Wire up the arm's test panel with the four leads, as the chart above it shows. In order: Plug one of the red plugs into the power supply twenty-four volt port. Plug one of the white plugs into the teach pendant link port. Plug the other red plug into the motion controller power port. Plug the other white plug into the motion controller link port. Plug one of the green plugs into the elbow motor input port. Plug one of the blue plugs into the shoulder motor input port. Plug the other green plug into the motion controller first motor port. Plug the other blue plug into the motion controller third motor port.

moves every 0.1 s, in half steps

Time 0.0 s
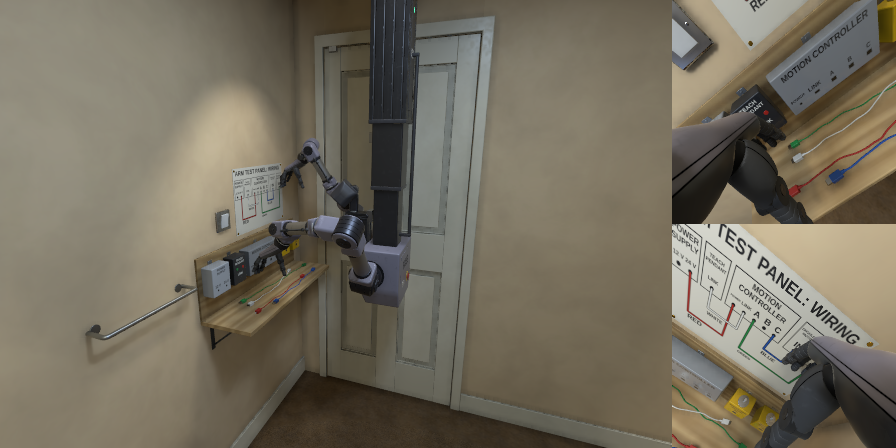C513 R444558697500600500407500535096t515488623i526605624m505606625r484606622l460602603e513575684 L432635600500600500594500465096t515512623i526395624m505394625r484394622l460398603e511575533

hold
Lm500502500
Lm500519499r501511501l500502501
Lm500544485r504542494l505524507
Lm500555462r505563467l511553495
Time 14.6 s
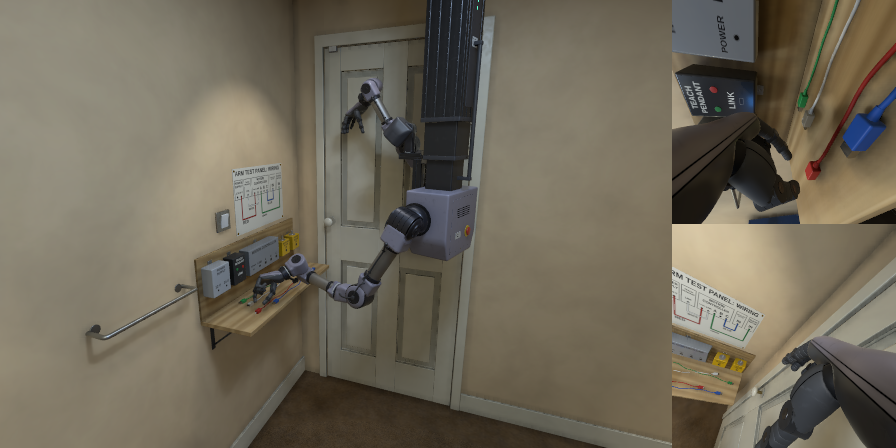C513 R520491696500600500424500565096t515488623i526605624m505606625r484606622l460602603e581508659 L420664590471567432596516475015t515475624i522433626m505457575r489460566l473462560e524651575

L497512495
L496524493
L496530491
L498528493500498500500
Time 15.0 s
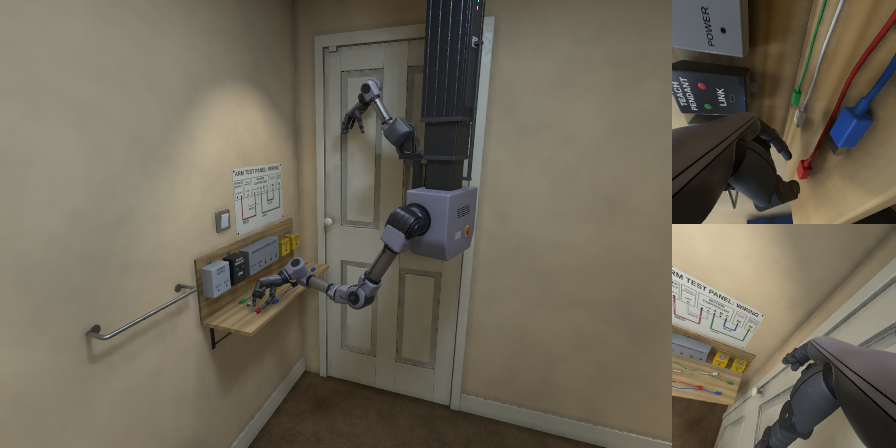C513 R520491696500600500424500565096t515488623i526605624m505606625r484606622l460602603e581508659 L419668589471567432596516475015t515475624i522433626m505457575r489460566l473462560e524651574

L499524496
L501520498
L500512500
hold
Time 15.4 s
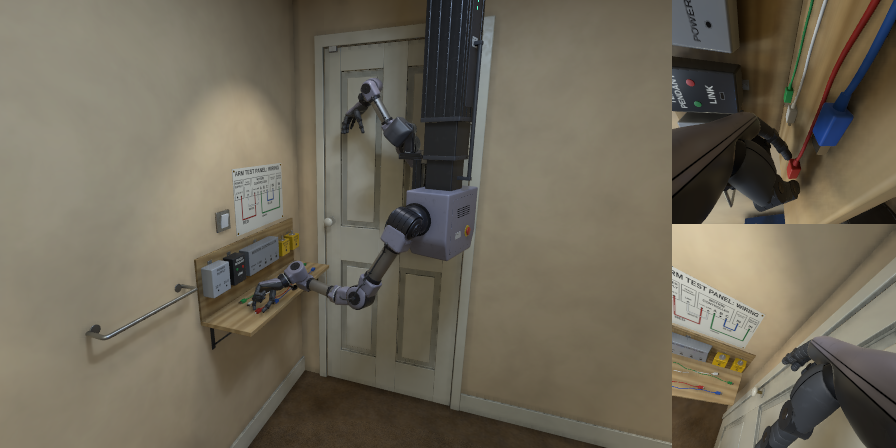C513 R520491696500600500424500565096t515488623i526605624m505606625r484606622l460602603e581508659 L419672588472567431596516476015t515475624i522433626m505457575r489460566l473462560e524651574

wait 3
Lt500497500i500503500
Lt500496500i500505500
Lt500496500
Lt500496500i500505500
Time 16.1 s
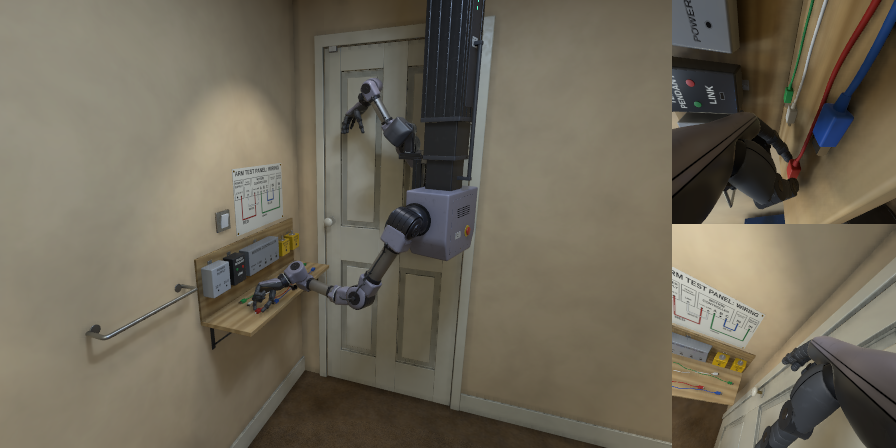C513 R520491696500600500424500565096t515488623i526605624m505606625r484606622l460602603e581508659 L419672588472567431596516476010t515472624i522437626m505457575r489460566l473462560e524651574

Lt500497500i500505500
Lt500497500i500505500
Lt500497500i500506500
Lt500501500i500502499
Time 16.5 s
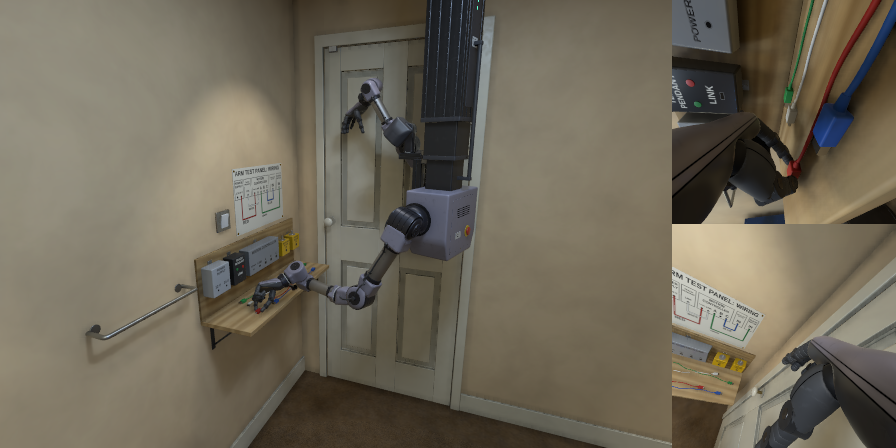C513 R520491696500600500424500565096t515488623i526605624m505606625r484606622l460602603e581508659 L419672588472567431596516476005t515469624i521441626m505457575r489460566l473462560e524651574

Lt500495498i499507497m500500499r500500499l500500499
Lt501488496i499511495m500500497r500500497l500500497
Lt502483495i499514494
Lm500500497r500500497
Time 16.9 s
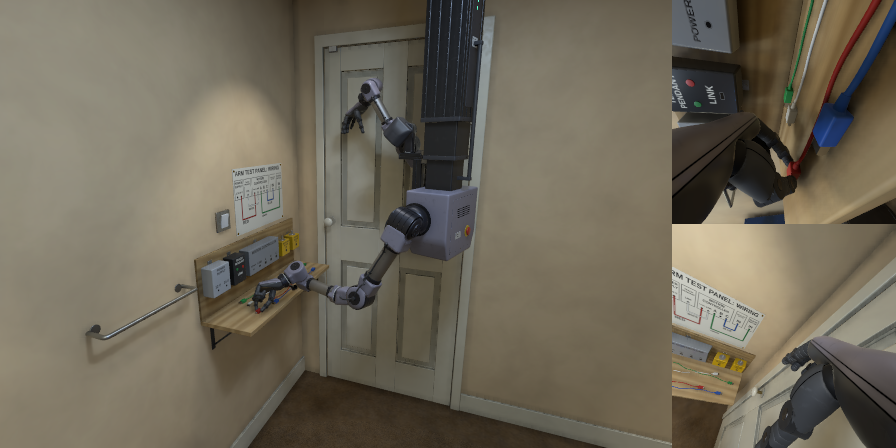C513 R520491696500600500424500565096t515488623i526605624m505606625r484606622l460602603e581508659 L419672588472567431596516476003t514468624i521443625m505457572r489460564l473462557e524651574

Lt503486496m500500497r500500497l500500498
Lm500500497l500500498
Lm500500497r500500497l500500498
Lm500500497r500500497l500500498
hold
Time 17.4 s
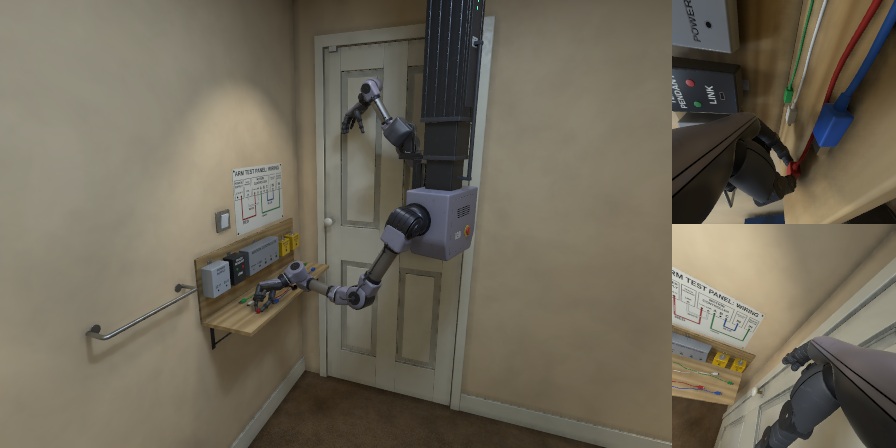C513 R520491696500600500424500565096t515488623i526605624m505606625r484606622l460602603e581508659 L419672588472567431596516476003t514468624i521443625m505456568r489460560l473462555e524651574

L498496499500504500500m500500497r500499497l500499498
L494490498501510498500
L489480495501520496500t504486496m500500497l500499498
L483468493501530496500m500499498r500499499
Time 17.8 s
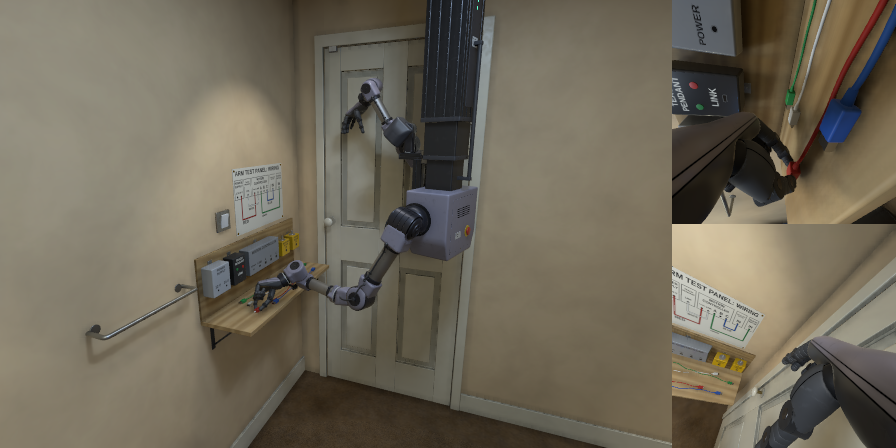C513 R520491696500600500424500565096t515488623i526605624m505606625r484606622l460602603e581508659 L418670588468568434594515469003t514468624i521443625m505456565r488459557l473461553e524652571

L479462492503536497500
L478460489504538495500m500499499r500498499l500499499
L476460489504538495500
L476460489505538497500
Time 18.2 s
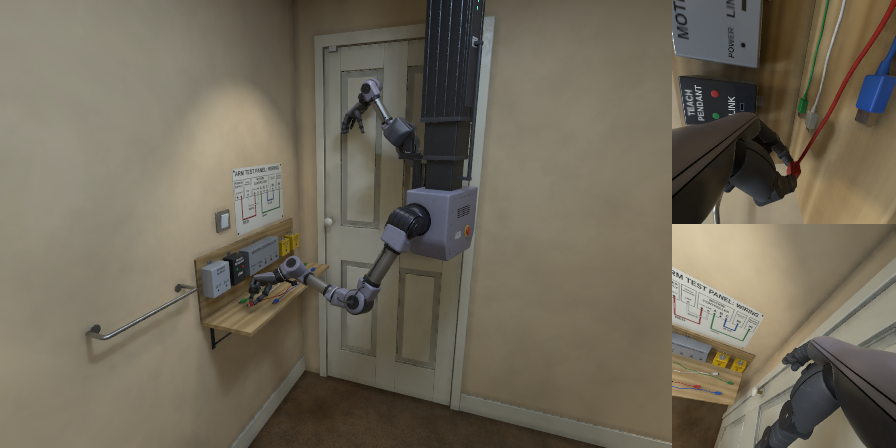C513 R520491696500600500424500565096t515488623i526605624m505606625r484606622l460602603e581508659 L413662587454570446583512446004t514468624i521443625m505455563r488457556l472460551e521651560

L476462489505538497500
L477462487504540499500
L476462489506540500500
L478464489506538500500
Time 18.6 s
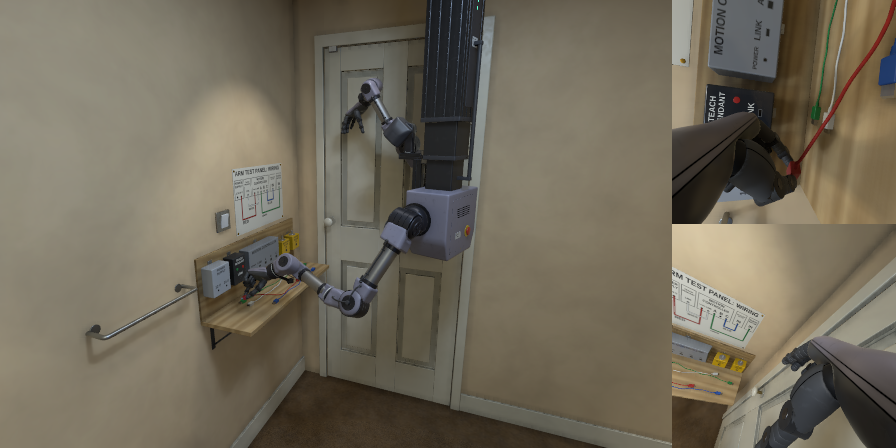C513 R520491696500600500424500565096t515488623i526605624m505606625r484606622l460602603e581508659 L407654585441572463565514425004t514468624i521443625m505455563r488457556l472460551e516645544

L480466490506538500500
L480466490506540500500
L481470488506540502500
L482472491506540502500
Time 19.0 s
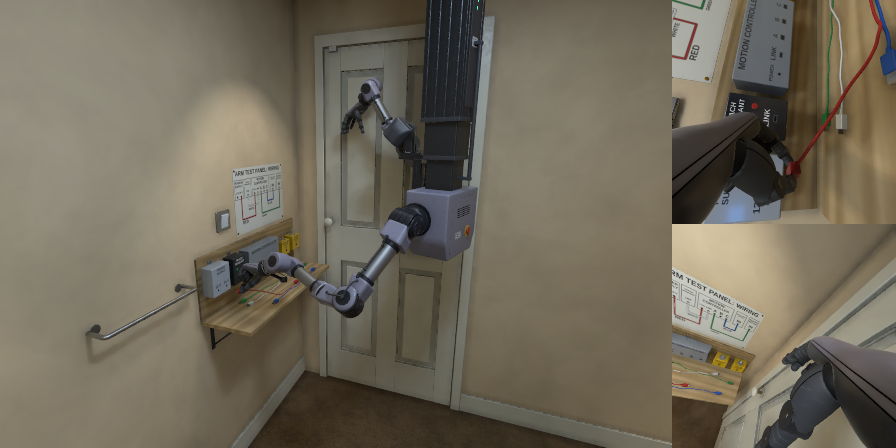C513 R520491696500600500424500565096t515488623i526605624m505606625r484606622l460602603e581508659 L403647584433572483542517411004t514468624i521443625m505455563r488457556l472460551e510634528

L482472491506540502500
L482472489505540504500
L486474490505538504500
L488476490505538504500
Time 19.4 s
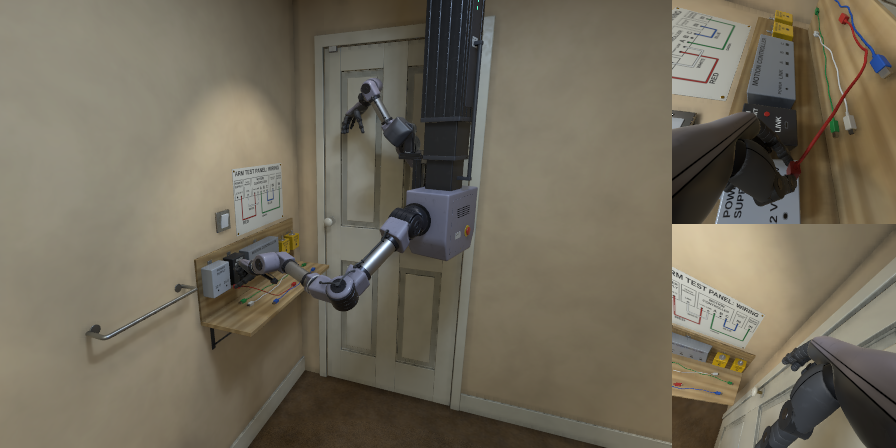C513 R520491696500600500424500565096t515488623i526605624m505606625r484606622l460602603e581508659 L400642583430571504515520403004t514468624i521443625m505455563r488457556l472460551e505621517

L490478491505538504500
L492478491505538504500
L496482493503534503500
L497486495503526503500
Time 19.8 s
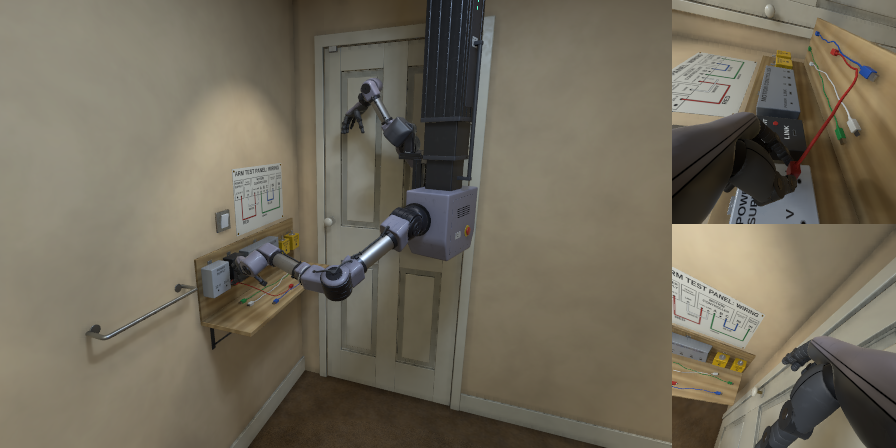C513 R520491696500600500424500565096t515488623i526605624m505606625r484606622l460602603e581508659 L398637582431568524489523403004t515468624i521443625m505455563r488457556l472460551e500611514

L501492498501516502500
L500496500500508500500
hold
hold
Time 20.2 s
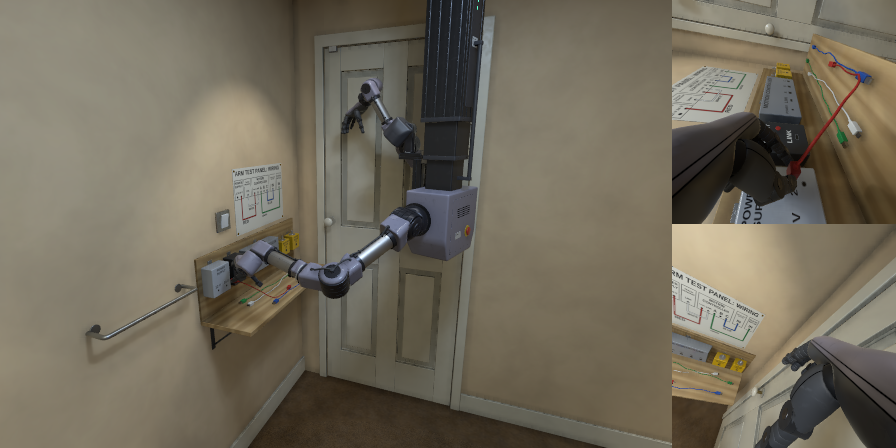C513 R520491696500600500424500565096t515488623i526605624m505606625r484606622l460602603e581508659 L398636583433567530481523405004t515468624i521443625m505455563r488457556l472460551e499610515

hold
Lt505485496l500499500
hold
hold
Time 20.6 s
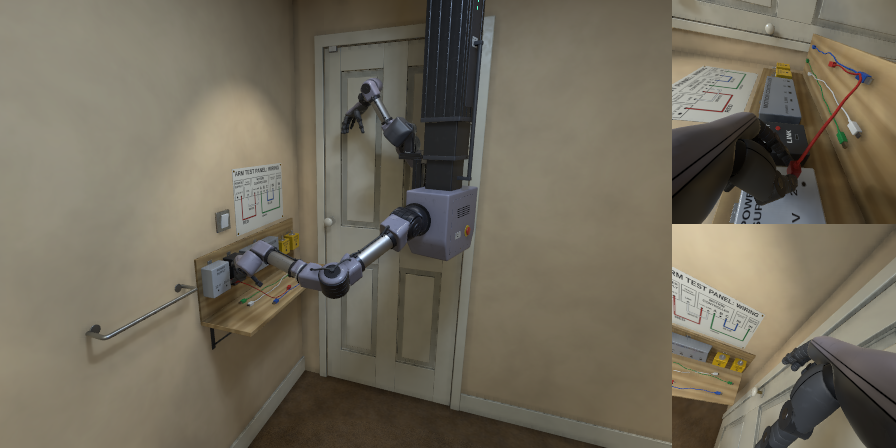C513 R520491696500600500424500565096t515488623i526605624m505606625r484606622l460602603e581508659 L398636582433568530481523405004t516468624i521443625m505455563r488457556l472459551e499610515

hold
hold
hold
Lt502486495
L501506498
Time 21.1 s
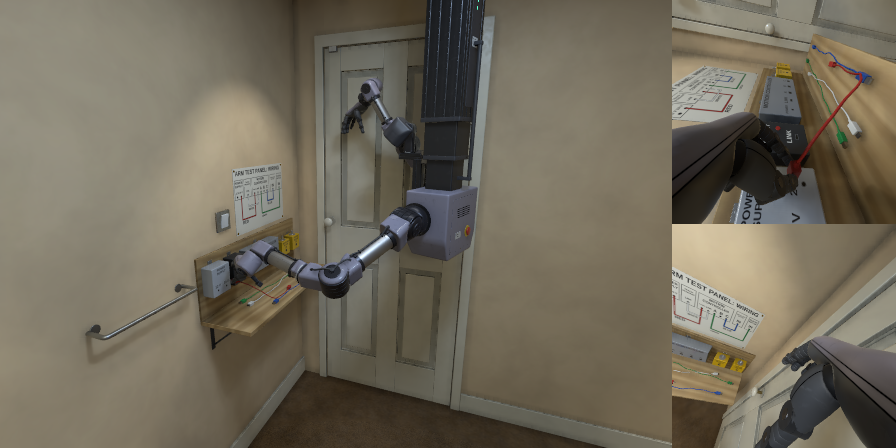C513 R520491696500600500424500565096t515488623i526605624m505606625r484606622l460602603e581508659 L398636582433568530481523405004t516468624i521443625m505455563r488457556l472459551e499610515

L499516498496502501500
L494524498493504502500
L491524502491506502500
L489520501493506502500
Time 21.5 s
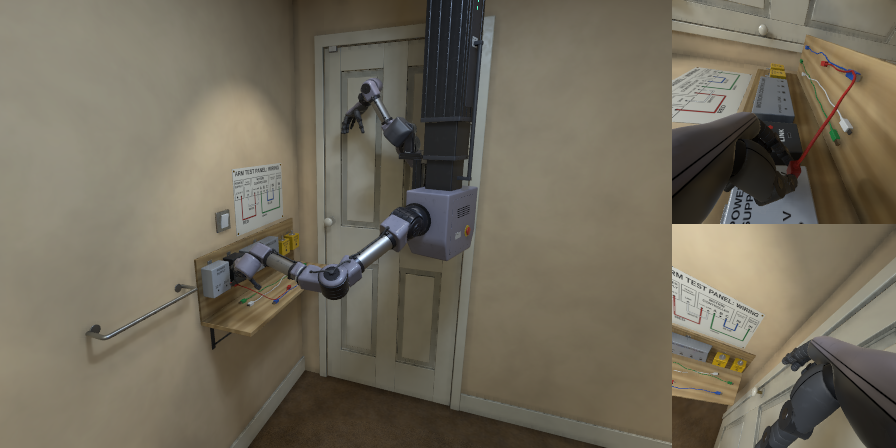C513 R520491696500600500424500565096t515488623i526605624m505606625r484606622l460602603e581508659 L397640582433568529478519404004t515468624i521443625m505455563r488457556l472459551e498613518

L487514502
L489510501
hold
hold
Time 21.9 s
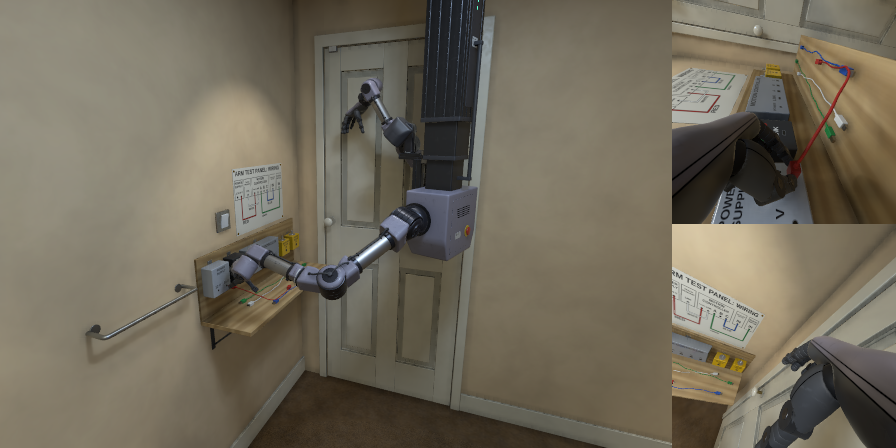C513 R520491696500600500424500565096t515488623i526605624m505606625r484606622l460602603e581508659 L395642582433568529477518404004t515468624i521443625m505455563r488457556l472459551e497615522

hold
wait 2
L499500502
L497500503502498499500
L492500506
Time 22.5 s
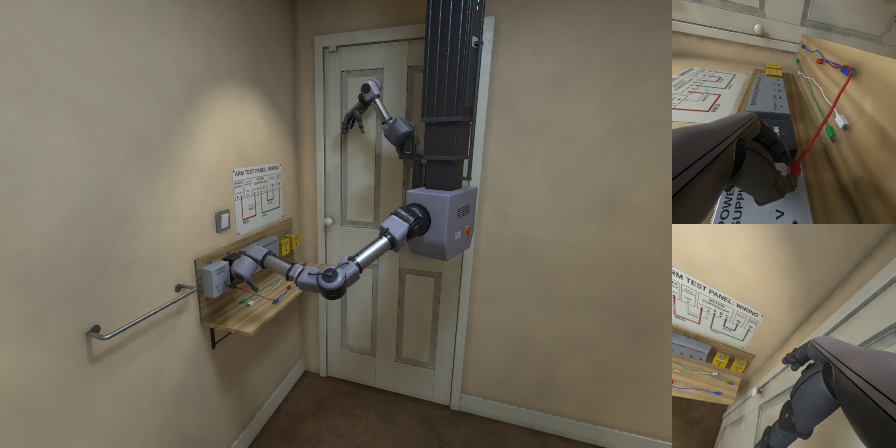C513 R520491696500600500424500565096t515488623i526605624m505606625r484606622l460602603e581508659 L395642583433568529478519404004t515468624i521443625m505455563r488457556l472459551e497615522

L490500505
L488500505
L489500503
L488500505
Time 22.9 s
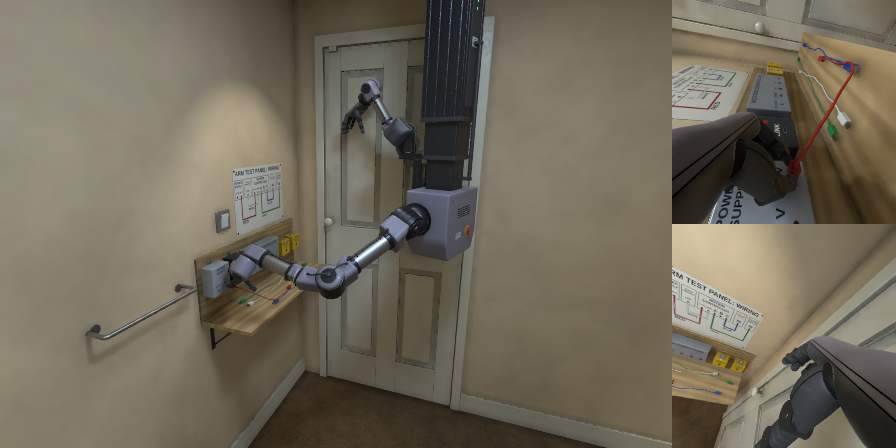C513 R520491696500600500424500565096t515488623i526605624m505606625r484606622l460602603e581508659 L393642584433568529478519404003t516467624i521443625m505455563r488457556l472459551e496616526

L486500504500500500500
L501498498
hold
hold
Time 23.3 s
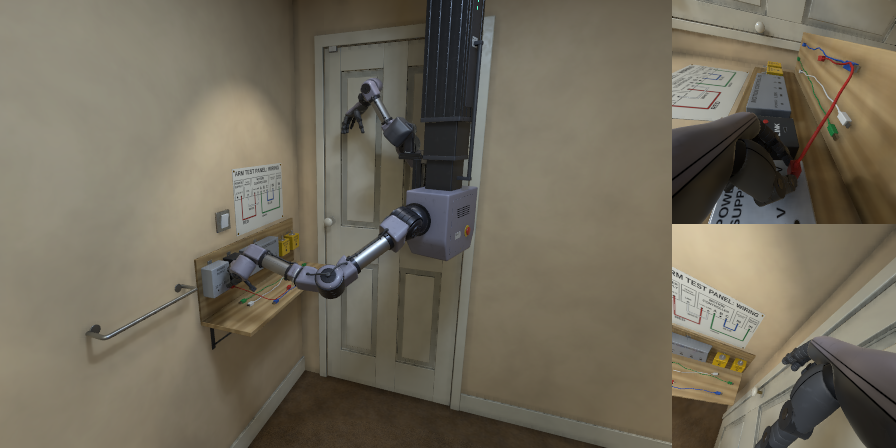C513 R520491696500600500424500565096t515488623i526605624m505606625r484606622l460602603e581508659 L393642584433568529478519404004t515468624i521443625m505455563r488457556l472459551e496616526

hold
hold
hold
L498500501t503477491i498521491m500500501
L493500502t505469486i498528485
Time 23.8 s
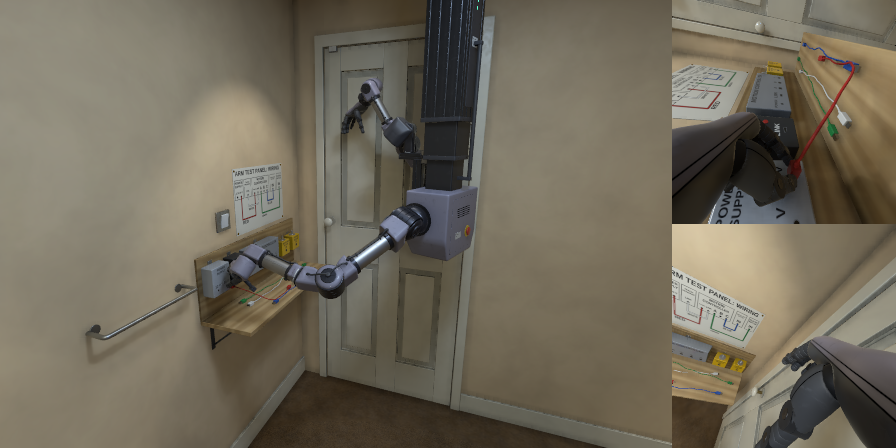C513 R520491696500600500424500565096t515488623i526605624m505606625r484606622l460602603e581508659 L393642584433568529478519404003t515467623i521443625m505455563r488457556l472459551e495616526

L491498504t505469486i498529485
L486496504499502502500t506469486i498530484m500500499
L484498506t506469486
L481498507
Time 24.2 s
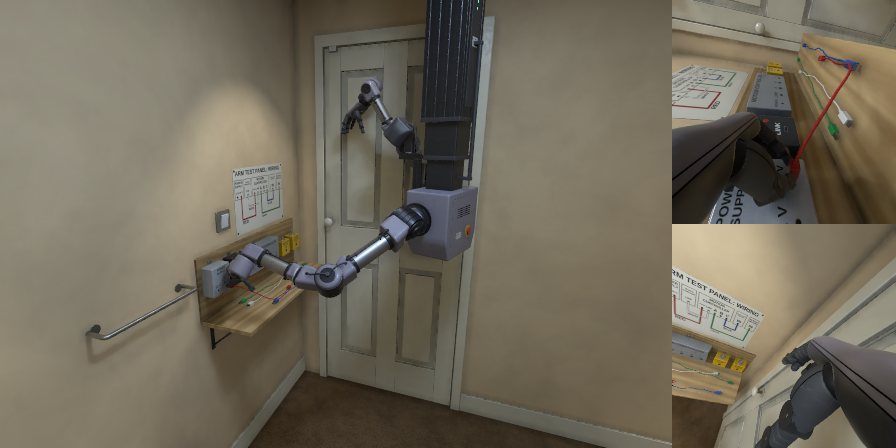C513 R520491695500600500424500565096t515488623i526605624m505606625r484606622l460602603e581508659 L392642584434569530477519405002t515466623i521443625m505455563r488457556l472459551e494616528

L479498508
L474496509t504470487i498531483
L476496510
L474494509
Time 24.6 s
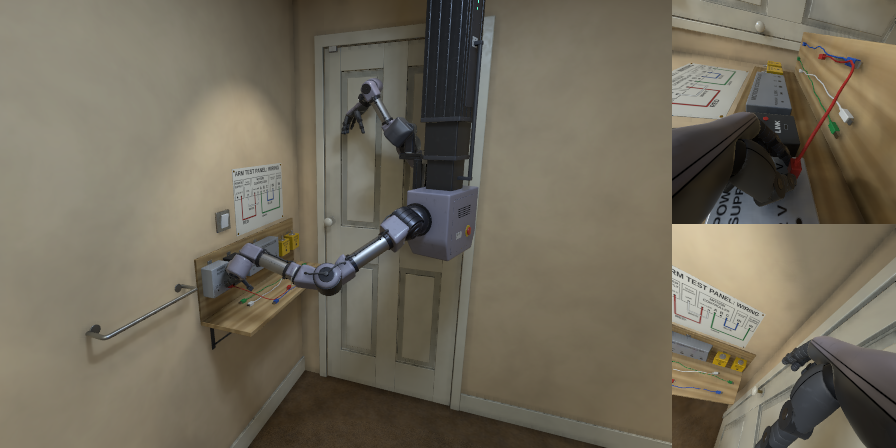C513 R521491695500600500424500565096t515488623i526605624m505606625r484606622l460602603e581508659 L391642585434569530477519405002t515466623i521443625m505455562r488457556l472459551e493616531

hold
L493496502501500502500
L495498503
hold
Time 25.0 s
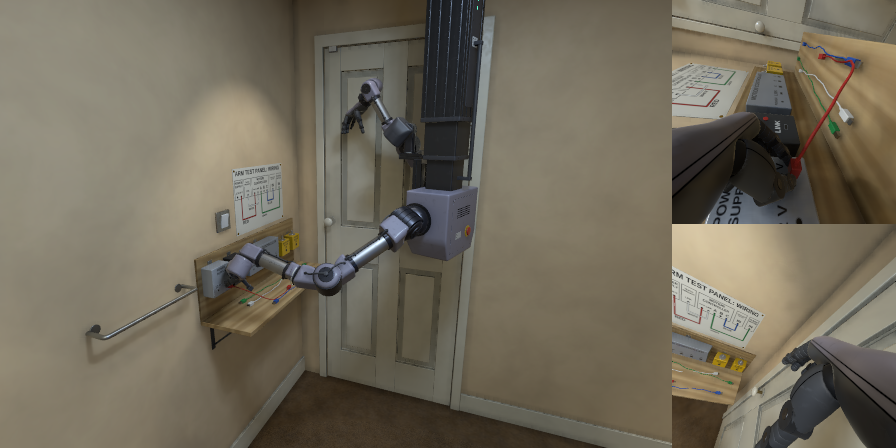C513 R520491695500600500424500565096t515488623i526605624m505606625r484606622l460602603e581508659 L391642585434569530477519405002t515466623i521443625m505455562r488457556l472459551e493616531

hold
hold
hold
L493498504501498502500
L495500503
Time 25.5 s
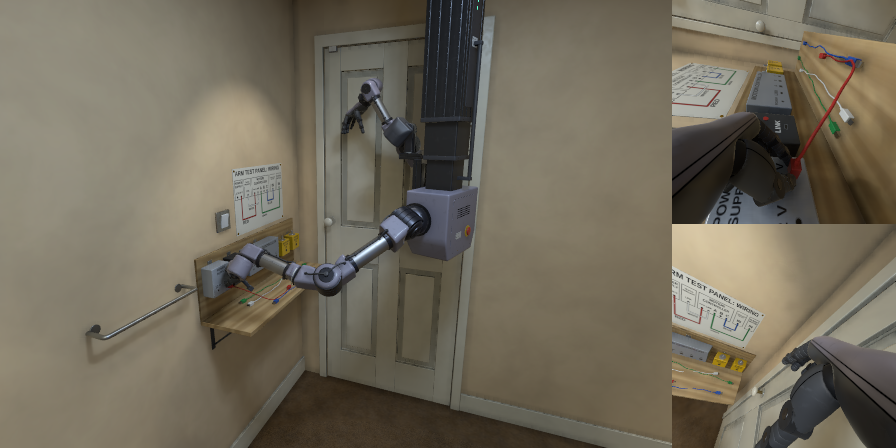C513 R520491695500600500424500565096t515488623i526605624m505606625r484606622l460602603e581508659 L391642585433568529478519404002t514466623i521443625m505455562r488457556l472459551e493616530

L497500503
hold
L495498503
hold
hold
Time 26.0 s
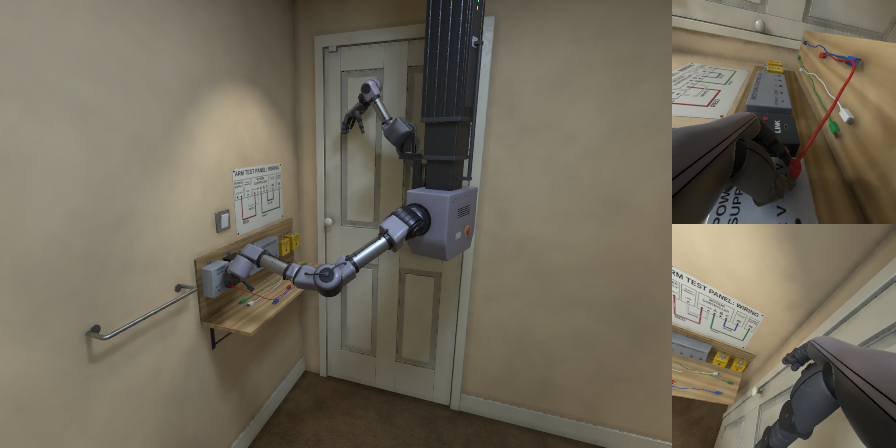C513 R520491696500600500424500565096t515488623i526605624m505606625r484606622l460602603e581508659 L391642585433568529478519404002t514466623i521443625m505455562r488457556l472459551e494616530

L500498500
L504498499
L504498499t507470486i498531482
hold
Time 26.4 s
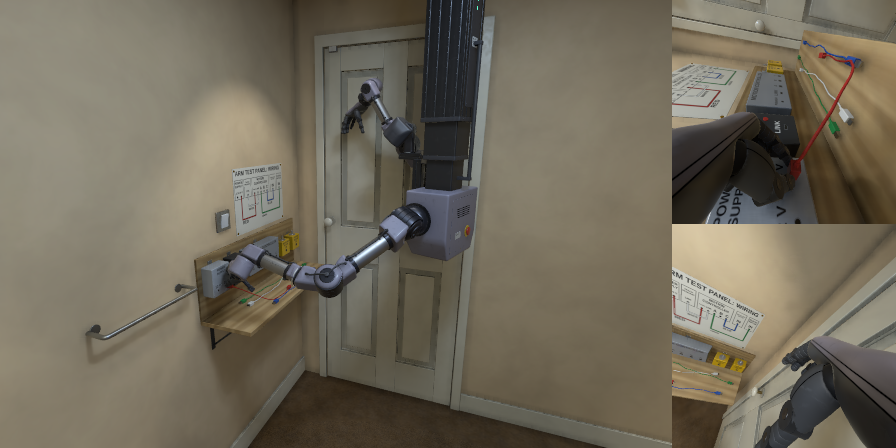C513 R520491696500600500424500565096t515488623i526605624m505606625r484606622l460602603e581508659 L391642584433568529478519404002t513466623i521443625m505455562r488457556l472459551e494616528

L504498501
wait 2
L502498501t504484495i499516493
Lt500501500i500501500
L500498500i500499500
